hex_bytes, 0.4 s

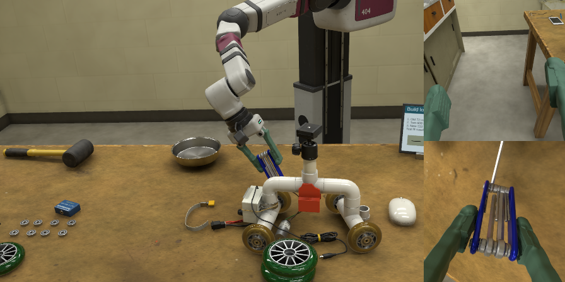R 90 583 1104, 50 86 -13, -80 51 32, 36. L 1056 441 1563, -16 21 -96, -97 -21 11, 100. Camera 669, -4 42 91, 100 9 0

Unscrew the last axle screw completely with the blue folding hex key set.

8097D08236CF7F882AFFF800800800800800800000
